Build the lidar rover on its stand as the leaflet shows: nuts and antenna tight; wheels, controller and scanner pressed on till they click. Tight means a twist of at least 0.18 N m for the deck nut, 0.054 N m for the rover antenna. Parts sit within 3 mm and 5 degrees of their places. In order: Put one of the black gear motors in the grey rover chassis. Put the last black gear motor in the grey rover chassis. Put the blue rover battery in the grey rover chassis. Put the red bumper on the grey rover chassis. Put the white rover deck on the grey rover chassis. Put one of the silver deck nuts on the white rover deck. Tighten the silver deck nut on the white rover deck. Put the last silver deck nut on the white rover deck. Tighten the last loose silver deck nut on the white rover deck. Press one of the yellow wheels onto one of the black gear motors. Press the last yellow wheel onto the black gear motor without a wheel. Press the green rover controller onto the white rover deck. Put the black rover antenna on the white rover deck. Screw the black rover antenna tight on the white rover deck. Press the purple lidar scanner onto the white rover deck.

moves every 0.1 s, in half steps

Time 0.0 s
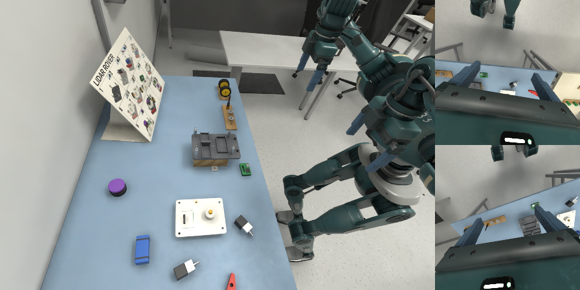C550 R585591399500600502498502400110e616558465 L606598331501600499499499400110e619569263

hold
B504501499
B514502495
B528505490
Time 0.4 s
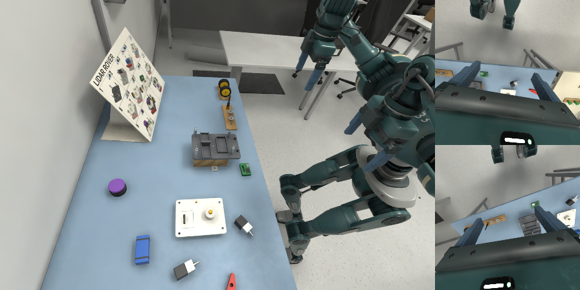C550 R583590400499600502497502400110e614558465 L603597331501600499498499400110e616569263

B541507485
B552508481
B558509479
B562510478
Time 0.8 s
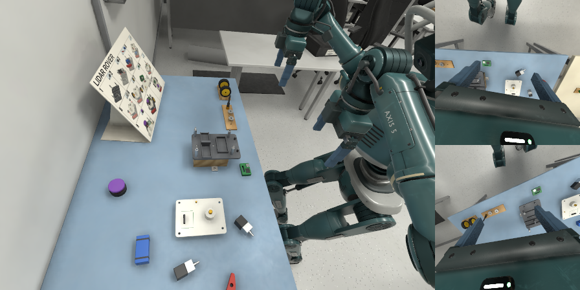C550 R562591402500600502492502400110e599558465 L578598333501600499492499400110e591569264

B562510478
B557509479
B549507482
B539506486
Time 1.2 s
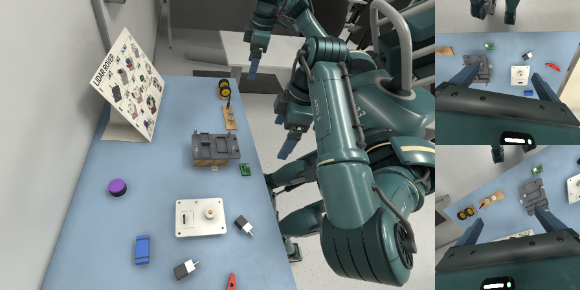C550 R540591407500600502486502401110e580558467 L552598336501600499486499401110e559569267

B525504491
B512502495
hold
hold
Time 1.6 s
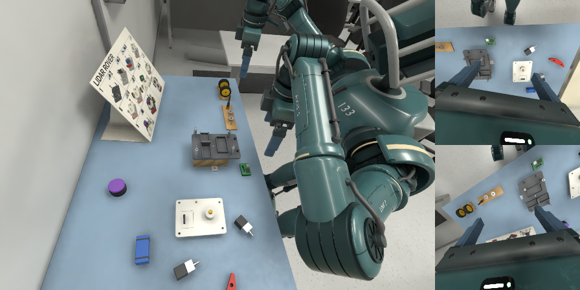C550 R536591408500600502485502401110e574558468 L547598337501600499485499401110e550569268

hold
hold
hold
hold
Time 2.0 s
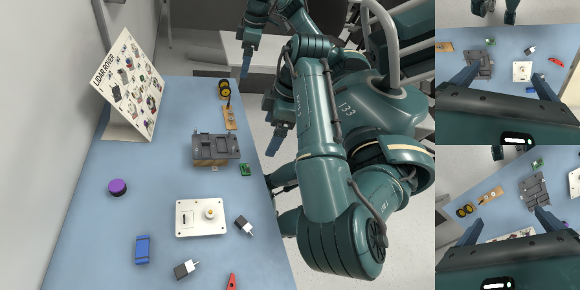C550 R536591408500600502485502401110e575558468 L547598337501600499485499401110e551569268

L499522487500508500500e514502480
L496546474500516500460e522514464
L494568462500524500460e523536455
L492582456500528500460
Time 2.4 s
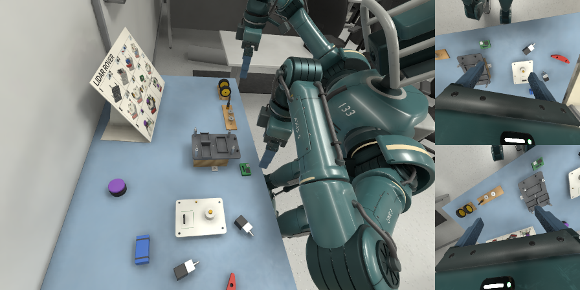C550 R536591408500600502485502401110e575558468 L546606332501600499475499403095e554573262

L492588452500530500460
L493588449500532500460
L493590449500532500500
L491594450500530500500
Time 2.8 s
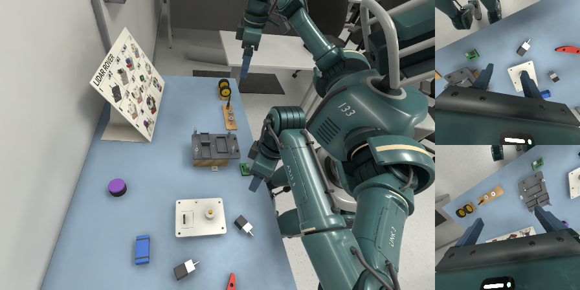C550 R536591408500600502485502401110e575558468 L544628321501600499451500413054e562586251

L491594450500530500500
L491594450498530501500
L493592453499528503500
L492590458501526502500
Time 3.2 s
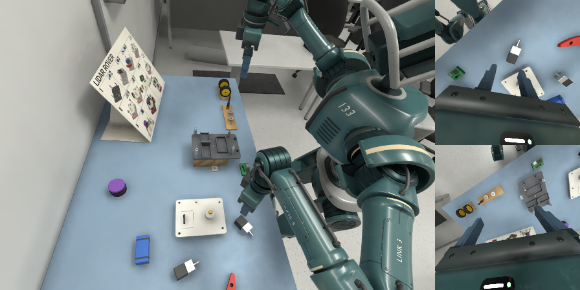C550 R536591408500600502485502401110e575558468 L542648311500600499434499425046e572594243

L496578467500522500500
L497560475500516500500
L498540488500508500500e509500495
L500524494
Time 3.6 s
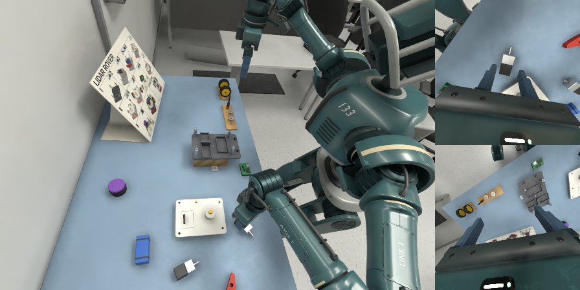C550 R536591407500600502485502401110e575558468 L542660306501600499427500432046e578597241

L499510498
L502504499500500500500
hold
L500500500
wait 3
